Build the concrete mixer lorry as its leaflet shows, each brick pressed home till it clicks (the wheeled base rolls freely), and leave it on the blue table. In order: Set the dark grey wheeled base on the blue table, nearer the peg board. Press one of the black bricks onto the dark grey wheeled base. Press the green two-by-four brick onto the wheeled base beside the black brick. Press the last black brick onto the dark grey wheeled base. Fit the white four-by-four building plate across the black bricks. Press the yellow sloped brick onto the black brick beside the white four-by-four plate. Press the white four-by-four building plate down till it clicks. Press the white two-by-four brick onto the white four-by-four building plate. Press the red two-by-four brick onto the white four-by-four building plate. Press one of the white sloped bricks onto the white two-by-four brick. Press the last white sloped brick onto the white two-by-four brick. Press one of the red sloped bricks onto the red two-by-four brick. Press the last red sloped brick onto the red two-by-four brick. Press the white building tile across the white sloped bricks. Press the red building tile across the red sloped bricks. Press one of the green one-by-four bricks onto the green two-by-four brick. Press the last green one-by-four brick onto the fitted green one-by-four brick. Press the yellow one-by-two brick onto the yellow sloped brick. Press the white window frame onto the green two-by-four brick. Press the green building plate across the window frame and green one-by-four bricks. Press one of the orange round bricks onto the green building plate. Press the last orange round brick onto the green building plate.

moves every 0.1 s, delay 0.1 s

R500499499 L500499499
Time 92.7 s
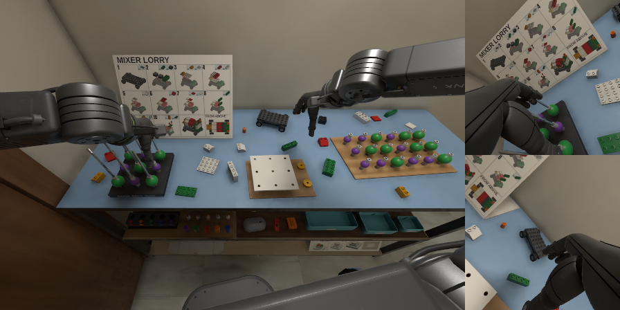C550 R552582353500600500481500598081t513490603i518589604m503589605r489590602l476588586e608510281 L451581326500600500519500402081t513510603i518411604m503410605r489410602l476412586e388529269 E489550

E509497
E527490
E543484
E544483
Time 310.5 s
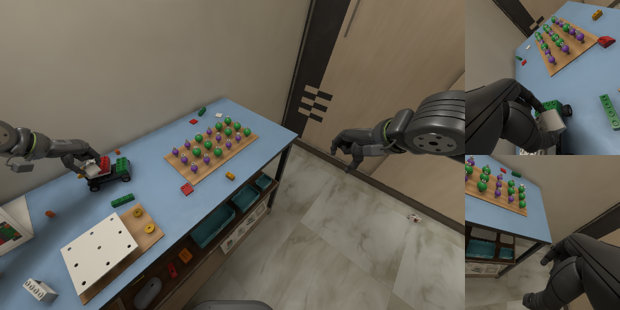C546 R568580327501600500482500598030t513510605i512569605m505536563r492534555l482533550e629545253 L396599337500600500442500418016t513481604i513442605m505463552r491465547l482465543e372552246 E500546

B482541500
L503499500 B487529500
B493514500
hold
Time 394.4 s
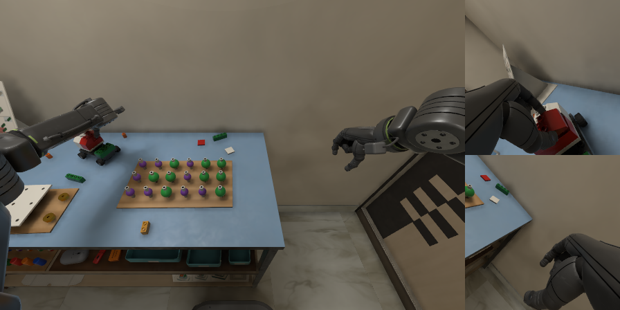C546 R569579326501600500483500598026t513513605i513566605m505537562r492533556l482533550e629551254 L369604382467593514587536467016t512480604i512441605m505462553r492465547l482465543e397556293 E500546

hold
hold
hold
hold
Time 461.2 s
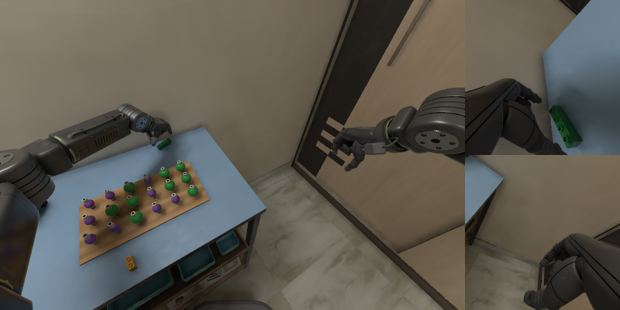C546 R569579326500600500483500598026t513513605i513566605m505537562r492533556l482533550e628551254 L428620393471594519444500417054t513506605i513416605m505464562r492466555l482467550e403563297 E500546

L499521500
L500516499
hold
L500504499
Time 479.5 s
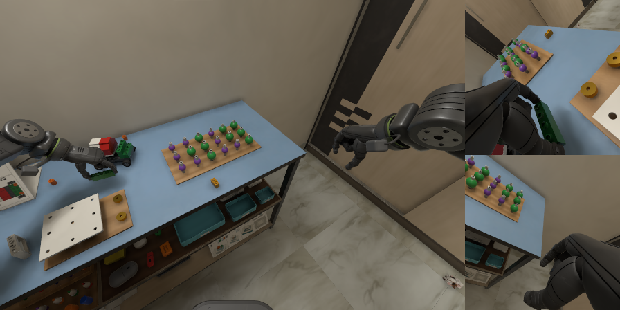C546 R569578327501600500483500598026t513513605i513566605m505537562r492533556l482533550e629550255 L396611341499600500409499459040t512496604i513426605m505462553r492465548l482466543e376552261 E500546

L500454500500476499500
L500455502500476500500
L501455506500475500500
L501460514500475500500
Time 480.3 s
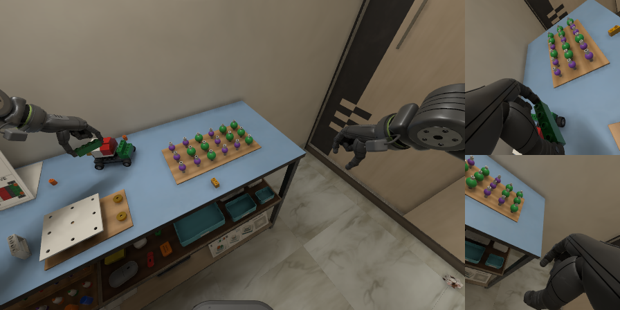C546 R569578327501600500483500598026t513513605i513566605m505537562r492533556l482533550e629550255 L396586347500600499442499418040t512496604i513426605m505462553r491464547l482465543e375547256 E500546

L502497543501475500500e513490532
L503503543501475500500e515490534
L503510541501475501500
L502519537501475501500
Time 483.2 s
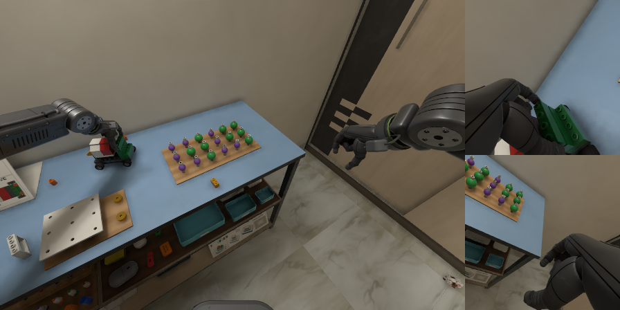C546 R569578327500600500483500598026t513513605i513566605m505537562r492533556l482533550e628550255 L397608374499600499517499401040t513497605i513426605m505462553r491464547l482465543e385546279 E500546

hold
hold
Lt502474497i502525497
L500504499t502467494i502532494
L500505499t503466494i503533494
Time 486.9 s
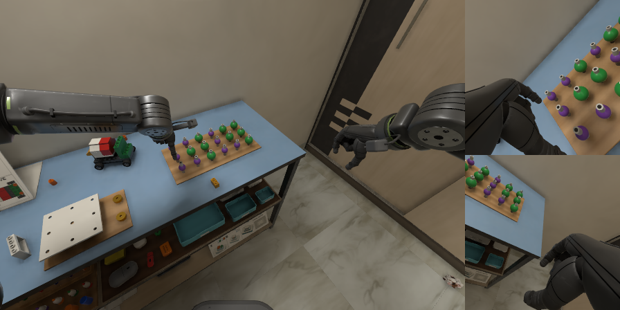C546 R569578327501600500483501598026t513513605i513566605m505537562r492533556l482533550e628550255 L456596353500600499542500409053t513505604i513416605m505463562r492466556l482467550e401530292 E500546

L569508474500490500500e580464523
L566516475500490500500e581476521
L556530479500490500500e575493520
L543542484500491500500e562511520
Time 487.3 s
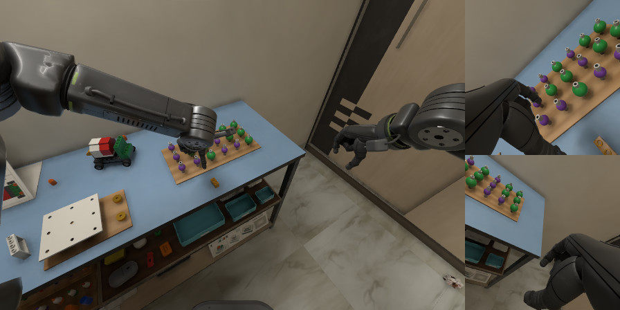C546 R568578327501600500483501598026t513513605i513566605m505537562r492533556l482533550e628550255 L477599346500600500552500414053t513505604i513416605m505463562r492467556l482467550e425517300 E500546

L526547489500492499500e544523519
L513543493501494499500e528525515
L505530496
hold
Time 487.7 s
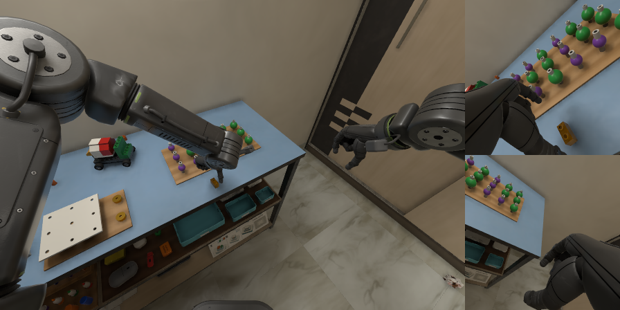C546 R568578327500600500483500598026t513513605i513566605m505537562r492533556l482533550e628550255 L486613342500600500559500419053t513505604i513416605m505463562r492467556l482467550e441522306 E500546

hold
hold
hold
hold
L498508499t500493500i500507500
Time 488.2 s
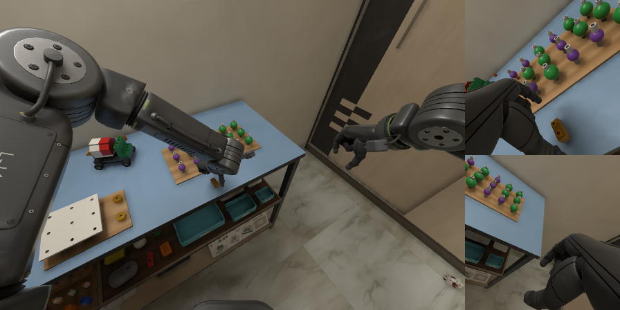C546 R568578327500600500483500598026t513513605i513566605m505537562r492533556l482533550e628550255 L486615342500600500559500420053t513505604i513416605m505463562r492467556l482467550e443524307 E500546

L498517499499500500500t500488500i500513500
L498524498t500487500i500513500
L499525499t500497500i500503500
L499521499t500486499i500513499m500500499r500500498l500500499
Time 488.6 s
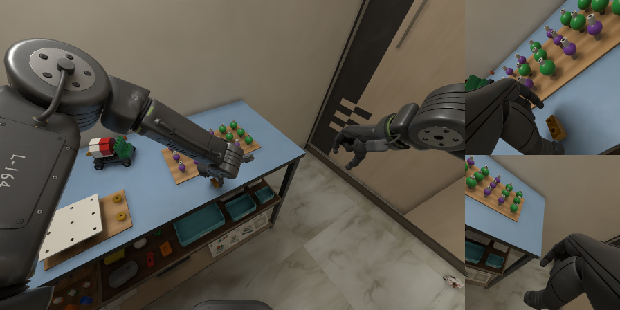C546 R568578327500600500483500598026t513513605i513566605m505537562r492533556l482533550e628550255 L486620342500600500559500420036t513494604i513429605m505463562r492467556l482467550e444527308 E500546

L499516499t500498500i500502500m500500501r500499500l501500500
Lt501486499i501513499m500500499r500500499l500500499
Lt500502500i500496500m500500501r500500501l501500500
L499501499
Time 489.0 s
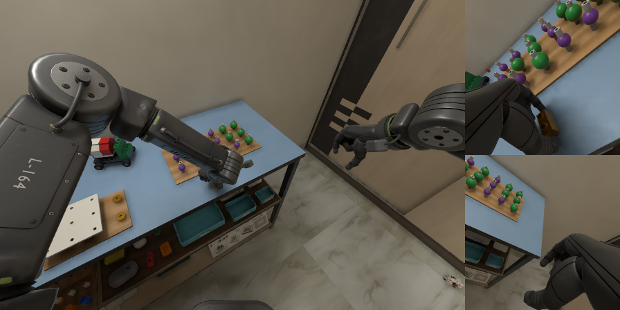C546 R568578326500600500483500598026t513513605i513566605m505537562r492533556l482533550e628550255 L486625342500600499559499420023t513486604i513437605m505463562r492466555l482467550e445531310 E500546

hold
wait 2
Lt500497500i500503500
Lt500495500i500505500
Lt500495500i500505500
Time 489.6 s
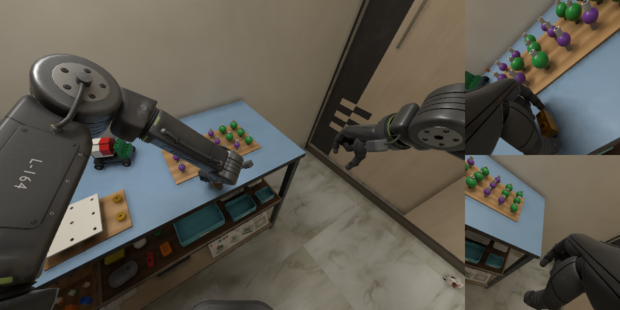C546 R568578326500600500483500598026t513513605i513566605m505537562r492533556l482533550e628550255 L486626342500600499559499420029t513489604i513432605m505463563r492466555l483467550e445531310 E500546

Lt500495500i500504500
Lt500496500i500504500
Li500504500
Lt500497500i500504500
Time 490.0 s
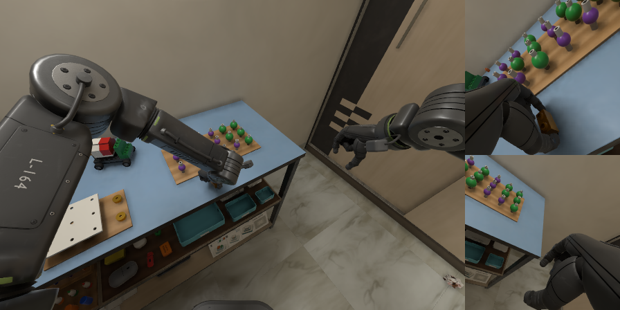C546 R568578326500600500483500598026t513513605i513566605m505537562r492533556l482533550e628550255 L486625342500600499559499420022t513484604i513437605m505463563r492466555l483467550e445531310 E500546

Lt500497500i500503500
Lt500496500i500504500
Lt500494499i500505499m500500499r500500499
Lt501487497i501512497m500500497r500500498l500500498
Lt501481495i502518495
Lm500500497r500500497
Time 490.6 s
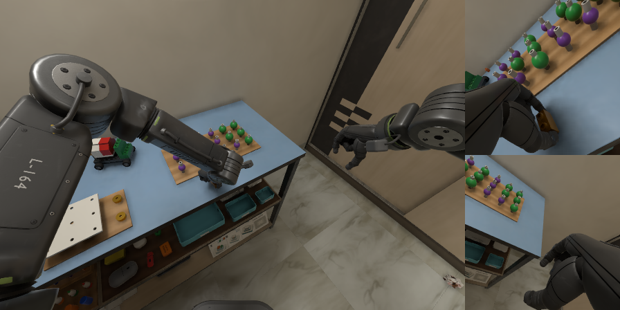C546 R568578326500600500483500598026t513513605i513566605m505537562r492533556l482533550e628550255 L486625342500600499559499420016t513480604i513441605m505463561r492466554l482467549e445531310 E500546

Lt502481495i503519495m500500497l501500498
Lr500500498
L499499499m500500497r500500498l501500498
L499496499r500500498l500500498
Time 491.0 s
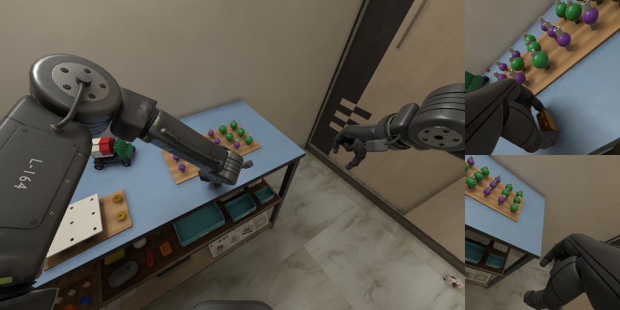C546 R568578326500600500483500598026t513513605i513566605m505537562r492533556l482533550e628550255 L486625342500600499559499420015t513480604i514441605m505463558r492467552l483467547e445531310 E500546

L498491498
L491477490498499497500m500500498r500500498l500500498e485480493
L482462481495498495500
L470455468491497491500
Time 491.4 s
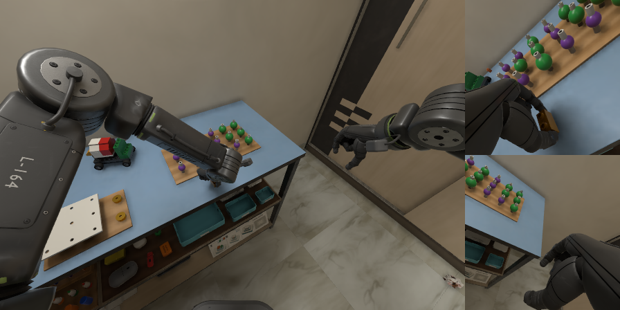C546 R568578326500600500483501598026t513513605i513566605m505537562r492533556l482533550e628550255 L485622341501600499560498420015t513480604i514442605m505463555r492467550l482467545e443530309 E500546

L461454461488496489500m500499498r500499499l500499499
L452459460488497488500
L446465465489499489500e422481456
L439476480493503494500e427491455
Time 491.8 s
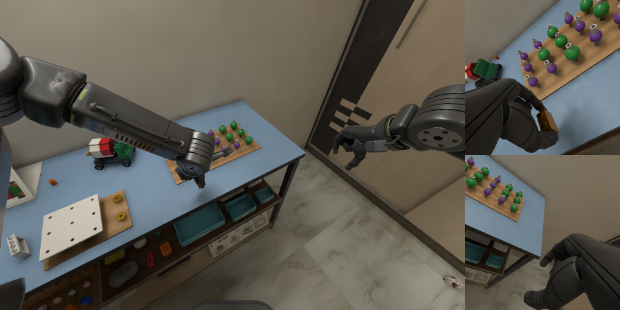C546 R568578327500600500483500598026t513513605i513566605m505537562r492533556l482533550e628550255 L473608330513599489561483423016t513480604i514442605m505462553r492466548l482466544e425519302 E500546

L433486496497507498500r500499499l500499499e428506455
L429494509500510501500e431522457
L426498516502511503500e433535456
L425499518504511504500e438542453
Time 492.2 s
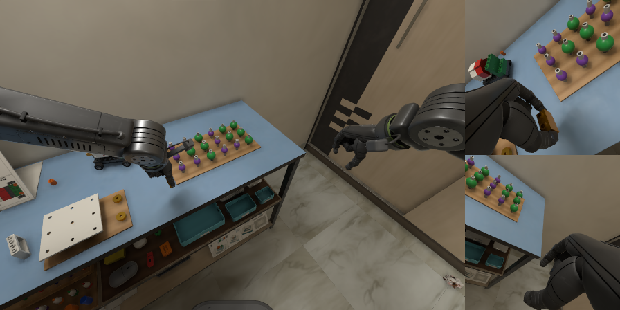C546 R569578327500600500483500598026t513513605i513566605m505537562r492533556l482533550e628550255 L453603329515598484555478419016t513480604i514442605m505462553r492465548l482465543e402519288 E500546

L424500518505511504500t503481494r499499499e445548451
L424500518505511504500e452550449
L424501518505511504500e462549452
L423500519505511504500e471542455
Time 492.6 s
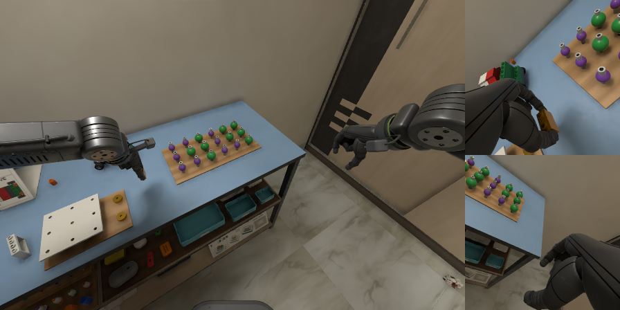C546 R569578327500600500483500598026t513513605i513566605m505537562r492533556l482533550e628550255 L433603334511598486547483413016t513480604i514441605m505462553r491464547l482465543e384533273 E500546

L423500519505511504500e478536459
L424500519506511504500e484528464
L424500519506511504500
L424500519506511503500
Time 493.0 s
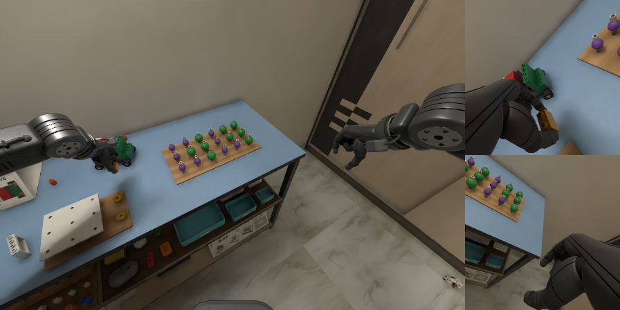C546 R569578327500600500483500598026t513513605i513566605m505537562r492533556l482533550e629550255 L407603341506599491535489407016t514480604i514441605m505462553r491464547l482465543e376545259 E500546

L424500519506512503500
L425499522506511503500
L430499526506511503500
L445498537505508502500
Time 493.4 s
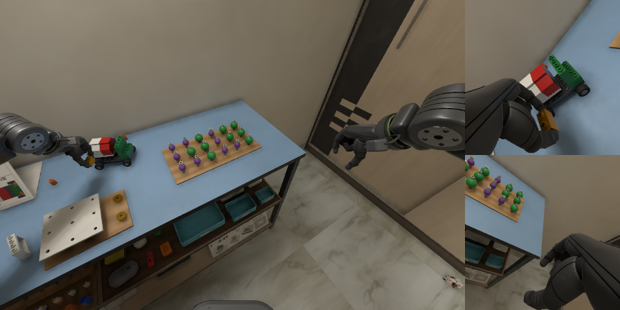C546 R569578327501600500483500598026t513513605i513566605m505537562r492533556l482533550e629550255 L384604348502600495523495403016t514480604i514441605m505462553r491464547l482465543e374549254 E500546

L463498547504506502500
L480498552e520490552
L493498550e523491551
L499498536502500501500
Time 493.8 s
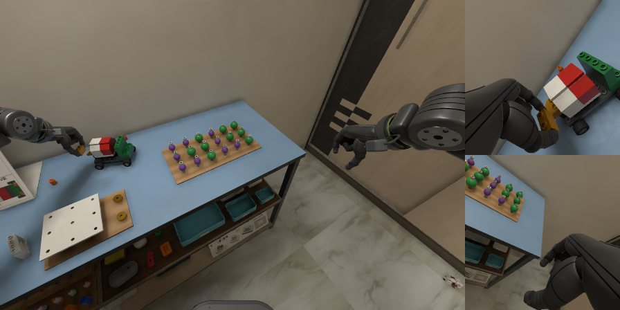C546 R569578327501600500483500598026t513513605i513566605m505537562r492533556l482533550e629550255 L371604361501600498516498401015t514480604i514441605m505462553r491464547l482465543e377547263 E500546

hold
hold
hold
hold
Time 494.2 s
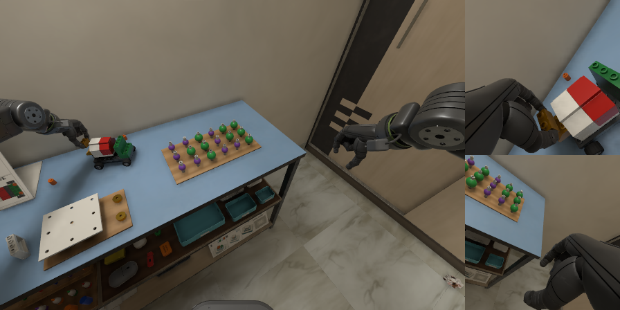C546 R569578326501600500483500598026t513513605i513566605m505537562r492533556l482533550e629550255 L371603368500600499517499401015t514480604i514441605m505462553r491464547l482465543e381545272 E500546

hold
hold
hold
L503502500501499502500
L505505501502499503500
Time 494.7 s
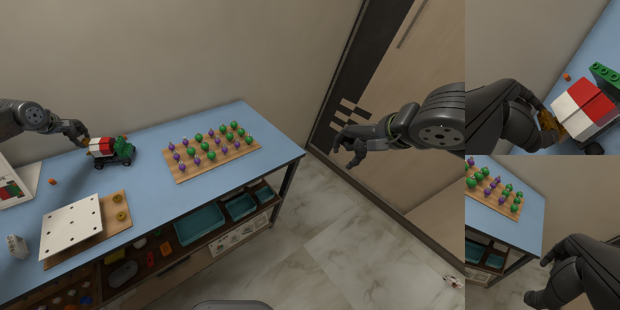C546 R569578327501600500483501598026t513513605i513566605m505537562r492533556l482533550e629550255 L371603368500600499517499401015t514480604i514441605m505462553r491464547l482465543e381545272 E500546

L507506501
L507506501
L506505500
hold
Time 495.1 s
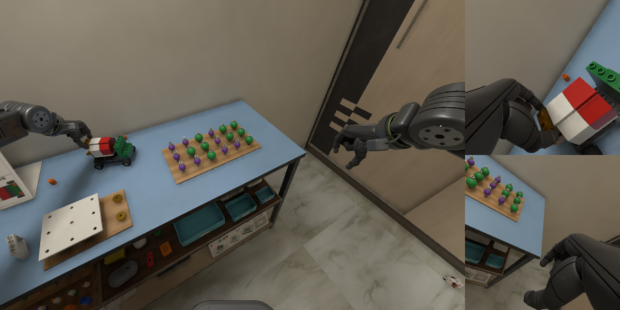C546 R569578327501600500483500598026t513513605i513566605m505537562r492533556l482533550e629550255 L373605369498600501518501402015t514480604i514441605m505462553r491464547l482465543e381545273 E500546

L502502499
hold
L501502499
L501502499
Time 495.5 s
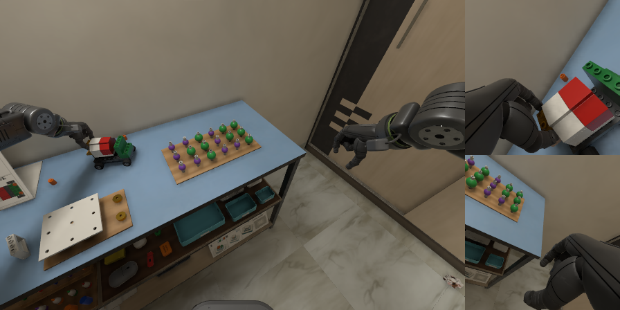C546 R569578327501600500483500598026t513513605i513566605m505537562r492533556l482533550e629550255 L373606369498600501518501402015t514480604i514441605m505462553r491464547l482465543e381546273 E500546

L500503499
L500503499
L500504499
L500505499
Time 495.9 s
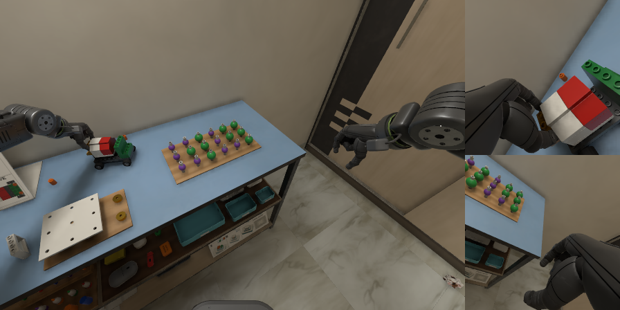C546 R569578327501600500483500598026t513513605i513566605m505537562r492533556l482533550e628550255 L373607369498600501518501402015t514480604i514441605m505462553r491464547l482465543e381546273 E500546

L500506499
L500507499
hold
hold
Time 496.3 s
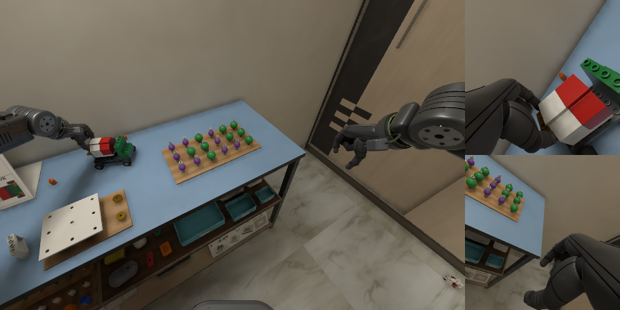C546 R569578327500600500483500598026t513513605i513566605m505537562r492533556l482533550e628550255 L373608369498600501518502402016t514480604i514441605m505462553r491464547l482465543e381546273 E500546

hold
Lt502482496i501519494
hold
hold
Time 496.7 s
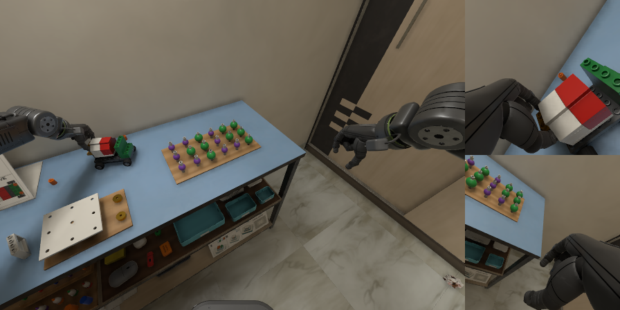C546 R569578327500600500483500598026t513513605i513566605m505537562r492533556l482533550e628550255 L373608370498600501518502402015t513480604i514441605m505462553r491464547l482465543e381546274 E500546

L499504499
L499503499t502489497i502512497
L499501499t500498500i500502500
L499499499t500501500i500499500
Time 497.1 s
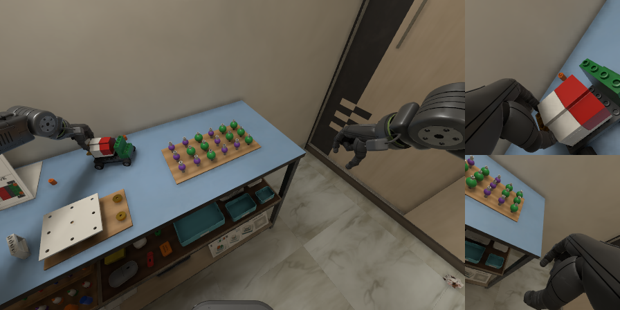C546 R568578327500600500483500598026t513513605i513566605m505537562r492533556l482533550e628550255 L373608370498600501517502402016t512480604i512441605m505462553r491464547l482465543e381546274 E500546

Lt500501500i500499500
Lt500502500i500498500
L500497499t500502500i500498500
L501494499t500508500i500493500m500501503r500500501l500501502
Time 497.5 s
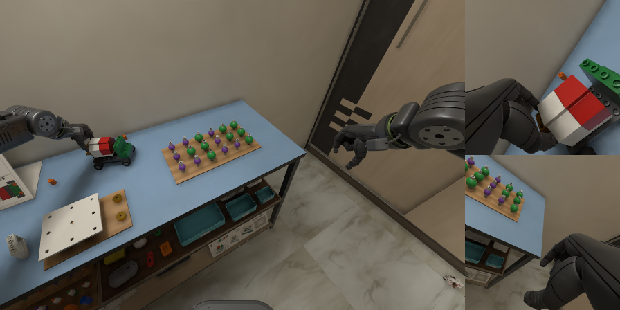C546 R569578327501600500483501598026t513513605i513566605m505537562r492533556l482533550e629550255 L373608369498600501517501402019t512482604i512439605m505462553r491464547l482465543e382546273 E500546

L501486499t501513500i501488500m500501506r500501503
L500477494500499500500t501516500i501484500m500502506r500502506l500502505
L498467482500496500500t501517500i501482500m500500505r500501504l500500503
L495465467500492500500m500500504l501500502
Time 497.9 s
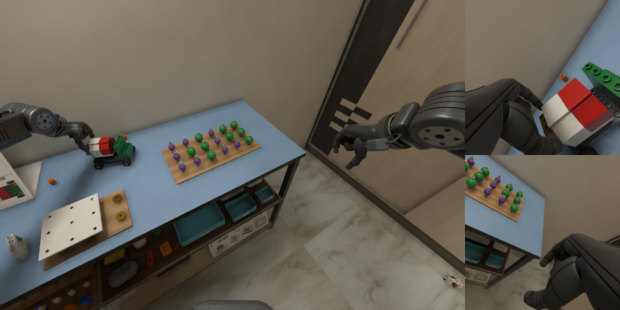C546 R569578327501600500483501598026t513513605i513566605m505537562r492533556l482533550e629550255 L373605369498600501518501402035t513494605i513428605m505464558r491465550l482466545e381545272 E500546

L492472450500489500500t500507500r500500502l501500501
L490483437499486499500i500499500l500500501
L489492430499485499500l500500501
L489497428499484499500r500500502l500500501
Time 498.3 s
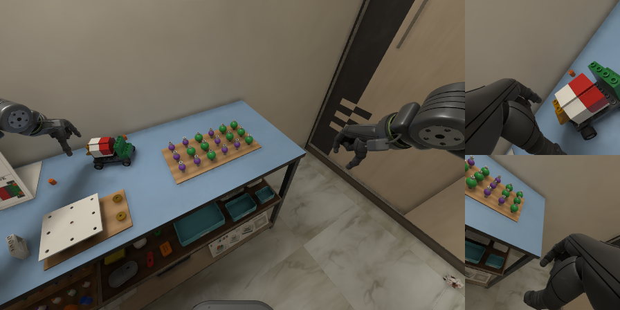C546 R569578327500600500483501598026t513513605i513566605m505537562r492533556l482533550e628550255 L371596357498600501527502404054t513506605i513415605m505464562r491466553l482467547e375545259 E500546

L489499427500484499500l500500501
L490500427499484499500l500500501
L489499426499484499500r500500501l500500501e503536437
L490500426499484499500e508532438
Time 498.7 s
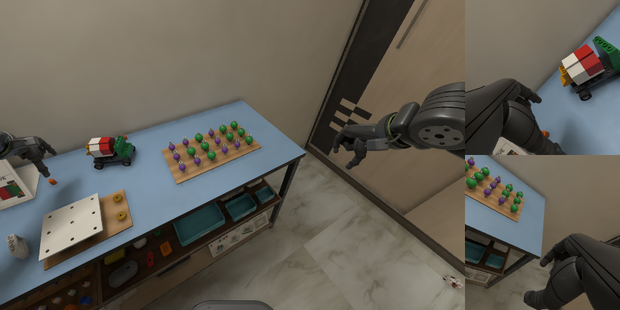C546 R569578327500600500483501598026t513513605i513566605m505537562r492533556l482533550e629550255 L368595335498600501543502410054t513506605i513415605m505464562r491466555l482467549e372555238 E500546

L490501426499484499500l501500501e512524437
L490504427499484499500e515510436
L489507427499484499500e518496436
L489513430499484500500e520485439
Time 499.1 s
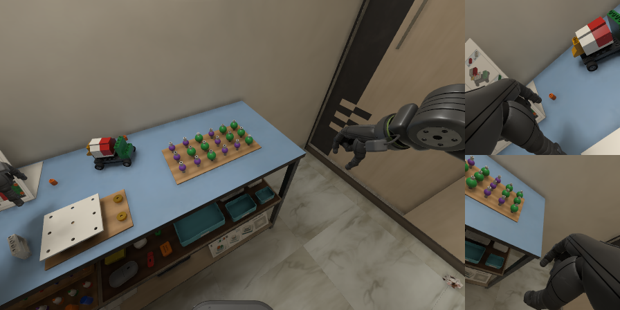C546 R569578327501600500483501598026t513513605i513566605m505537562r492533556l482533550e629550255 L365596313499600501558501418054t513506605i513415605m505464562r491466555l482467550e375564218 E500546

L490524438499484500500e521486446
L493533451499485500500
L495537469499487499500
L498534483499491499500
